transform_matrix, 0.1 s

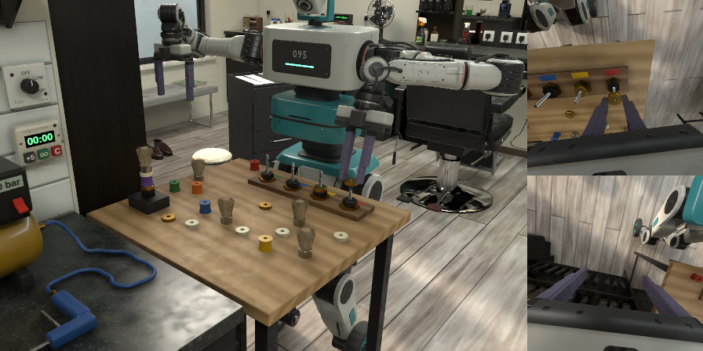R 256 -422 180, 0 0 -100, 0 100 0, 128. L 366 303 95, 30 0 -95, 0 100 0, 34. Base. Camera 1379 803 542, -74 -56 -37, -61 80 0
right matrix: -1.000 0.000 0.000 0.256 0.000 1.000 0.000 -0.422 0.000 0.000 -1.000 0.180; gripper: 0.128
left matrix: -0.953 -0.001 0.302 0.366 0.000 1.000 0.003 0.303 -0.302 0.003 -0.953 0.095; gripper: 0.034
base: 0.000 0.000 0.000

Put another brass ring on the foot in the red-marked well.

left matrix: -0.953 -0.001 0.303 0.366 0.000 1.000 0.003 0.303 -0.303 0.002 -0.953 0.087; gripper: 0.024
